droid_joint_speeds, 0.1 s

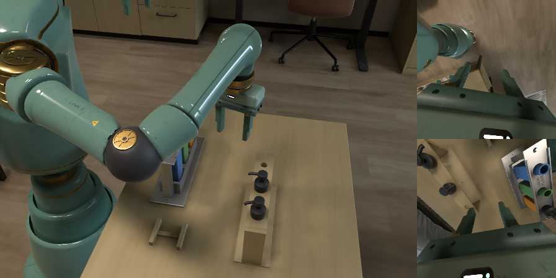R joints 89 58 -67 101 -142 136 123, 478 -326 217, -1 1 -100, -75 66 1, 52. L joints -20 134 47 129 158 -99 33, 331 236 293, -7 11 -99, 86 51 0, 68. Torso joints 330. Base. Camera 265 -967 776, 18 73 -66, 97 -24 0

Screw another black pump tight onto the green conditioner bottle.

[0.23, 0.13, -0.29, -0.77, 0.07, -0.26, 0.75, 0.52, -0.02, 0.01, 0.00, 0.00, -0.02, 0.02, 0.00, 0.38, 0.006, 0.000, 0.000, 0.00]
